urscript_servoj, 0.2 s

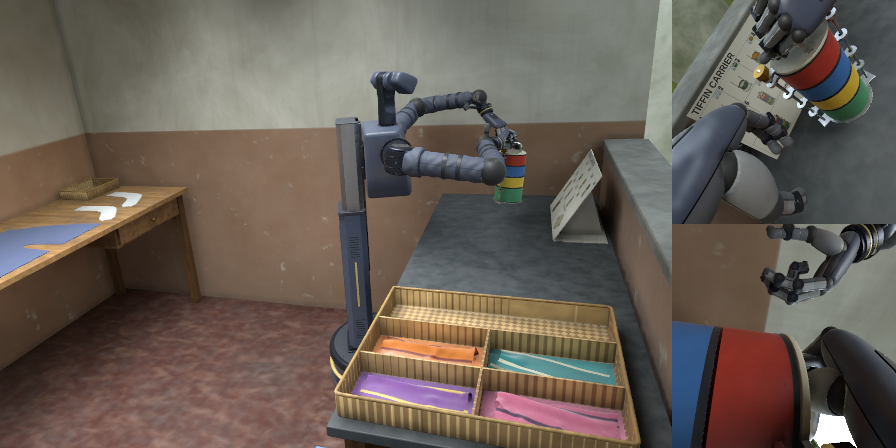R joints 83 27 -86 111 2 -42 21, 604 78 1097, 93 13 -33, -1 93 36, 0, tips 14 74 108, 21 38 120, 5 31 114, -10 43 57, -23 42 52. L joints 115 61 -102 97 116 -63 -21, 541 242 1080, -1 0 -100, -57 82 0, 46, tips 15 -16 124, 23 -77 126, 6 -77 125, -10 -40 66, -22 -39 59. Torso joints 657. Base. Camera -105 -2141 1630, -4 94 -34, 100 1 -8
servoj([1.4506, 0.4689, -1.4945, 1.9354, 0.0409, -0.7345, 0.3699]) # right
rq_move(255) # right
set_thumb([0.014, 0.074, 0.108]) # right
set_index([0.021, 0.038, 0.120]) # right
set_middle([0.005, 0.031, 0.114]) # right
set_ring([-0.010, 0.043, 0.057]) # right
set_little([-0.023, 0.042, 0.052]) # right
servoj([2.0040, 1.0586, -1.7817, 1.7016, 2.0238, -1.1009, -0.3650]) # left
rq_move(133) # left
set_thumb([0.015, -0.016, 0.124]) # left
set_index([0.023, -0.077, 0.126]) # left
set_middle([0.006, -0.077, 0.125]) # left
set_ring([-0.010, -0.040, 0.066]) # left
set_little([-0.022, -0.039, 0.059]) # left
set_torso([0.657])
set_base([0.000, 0.000, 0.0000])

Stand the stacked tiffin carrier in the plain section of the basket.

servoj([1.4808, 0.4685, -1.5011, 1.9430, 0.0951, -0.7480, 0.3599]) # right
set_thumb([0.017, 0.063, 0.116]) # right
set_index([0.020, 0.040, 0.121]) # right
set_middle([0.005, 0.040, 0.120]) # right
set_ring([-0.010, 0.043, 0.056]) # right
set_little([-0.022, 0.042, 0.052]) # right
servoj([2.0068, 1.0630, -1.7817, 1.7101, 2.0212, -1.1001, -0.3605]) # left
set_middle([0.006, -0.078, 0.125]) # left
set_little([-0.021, -0.039, 0.059]) # left
set_base([0.000, 0.000, 0.0002])
